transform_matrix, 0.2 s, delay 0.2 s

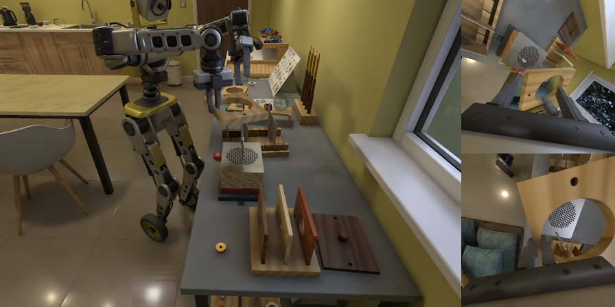R 534 -252 328, 0 0 -100, 61 79 0, 13. L 537 -74 385, 33 -47 -82, 67 -49 56, 75. Base. Camera 974 -875 653, -43 72 -55, 86 52 0
right matrix: -0.795 0.607 0.001 0.534 0.607 0.795 0.000 -0.252 -0.001 0.001 -1.000 0.328; gripper: 0.013
left matrix: 0.662 0.673 0.329 0.537 0.732 -0.489 -0.474 -0.074 -0.158 0.555 -0.817 0.385; gripper: 0.075
base: 0.000 0.000 0.000

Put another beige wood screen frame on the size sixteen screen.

right matrix: -0.570 0.821 0.004 0.540 0.821 0.570 0.007 -0.215 0.003 0.007 -1.000 0.307; gripper: 0.000
left matrix: 0.663 0.673 0.329 0.536 0.732 -0.489 -0.475 -0.074 -0.159 0.555 -0.816 0.385
